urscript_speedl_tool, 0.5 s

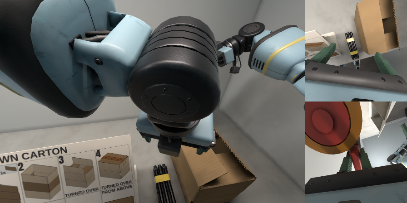R 160 153 454, -86 50 -6, 4 -5 -100, 22. L 47 234 172, 13 94 33, 96 -3 -29, 107. Base. Head 0 34. Camera 1359, 0 57 82, 100 0 0

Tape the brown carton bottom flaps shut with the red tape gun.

speedl(in_tool([-0.010, 0.007, 0.009, -0.07, -0.30, -0.08]), a=5) # right
rq_move(254) # right
speedl(in_tool([0.038, 0.088, 0.029, -0.04, 0.10, 0.17]), a=5) # left
rq_move(6) # left
set_base([0.000, 0.000, 0.000])
set_head([0.00, 0.00])
